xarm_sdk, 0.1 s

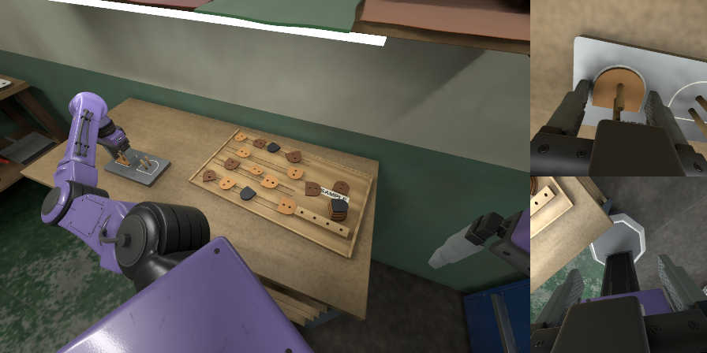R 326 -66 328, 0 0 -100, 0 -100 0, 94. L 58 811 29, 0 0 -100, 48 -88 0, 71. Base. Head 50 51. Camera 99 59 597, 41 48 -78, 77 -64 0
right.set_servo_cartesian([326.0, -65.9, 327.9, 180.0, 0.0, 0.0])
right.set_gripper_position(850)
left.set_servo_cartesian([57.7, 810.7, 29.4, -179.7, 0.1, 28.7])
left.set_gripper_position(643)
base.move(0.0, 0.0, 0.0)
head.move(49.9, 50.9)

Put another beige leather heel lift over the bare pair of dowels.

right.set_servo_cartesian([326.0, -66.0, 327.8, 180.0, 0.0, 0.0])
left.set_servo_cartesian([58.5, 810.2, 46.1, -179.7, 0.1, 28.7])
